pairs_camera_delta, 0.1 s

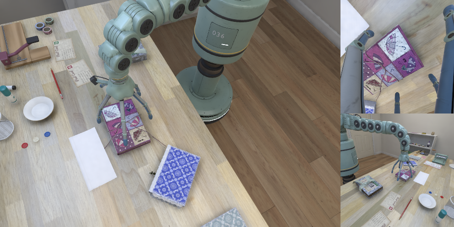R -174 -5 902, -7 54 84, 90 -33 29, 182, tips 0 -100 191, 138 -45 165, 59 81 192, -59 81 192, -138 -45 165. Camera 1574, 8 -50 -86

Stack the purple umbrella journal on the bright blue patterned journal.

position x=-1 y=+3 z=+5 rotation rx=-0.1 ry=-0.1 rz=+0.0 thumb thumb_x=+0 thumb_y=+0 thumb_z=+0 index index_x=+0 index_y=+0 index_z=+0 middle middle_x=+0 middle_y=+0 middle_z=+0 ring ring_x=+0 ring_y=+0 ring_z=+0 little little_x=+0 little_y=+0 little_z=+0
